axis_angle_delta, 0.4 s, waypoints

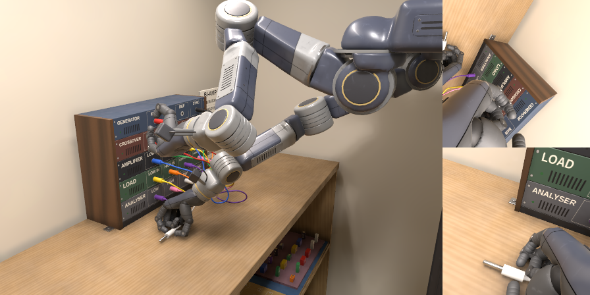R 503 342 816, -8 43 -90, 98 18 0, 11, tips 18 28 106, 18 65 107, 7 44 74, -10 40 66, -21 39 59. L 455 419 1153, 88 -23 41, -44 -5 90, 11, tips 17 -28 106, 18 -66 108, 6 -44 74, -10 -41 65, -21 -40 59. Base. Camera -133 907 1311, 61 -74 -28, -78 -63 -1

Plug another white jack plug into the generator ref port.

right position: 0.0 -0.1 -0.3; rotation: -0.71 0.25 -0.66 0.2; gripper: 0.3; thumb: -0.1 0.5 0.1; index: 0.0 -0.7 0.1; middle: 0.0 0.0 -0.1; ring: 0.0 0.0 0.0; little: 0.0 0.0 0.0
left position: 0.0 0.0 0.0; gripper: 1.2; thumb: 0.0 0.0 0.0; index: 0.0 0.0 0.0; middle: 0.0 0.0 0.0; ring: 0.0 0.0 -0.1; little: 0.0 0.0 0.0
base: 0.0 0.0 0.0
